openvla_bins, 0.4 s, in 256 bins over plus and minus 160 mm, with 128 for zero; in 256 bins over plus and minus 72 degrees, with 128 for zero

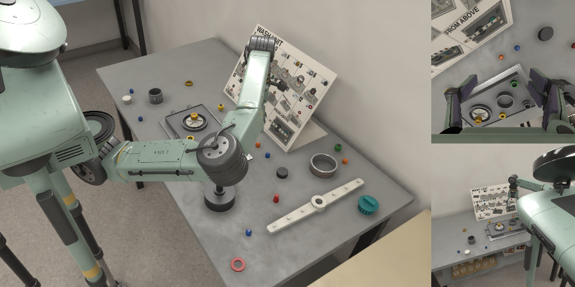R 126 -80 1086, 0 72 69, -2 69 -72, 97. Base. Camera 824, 0 -72 -69

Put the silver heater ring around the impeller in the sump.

197 150 104 128 128 128 212 128 128 128
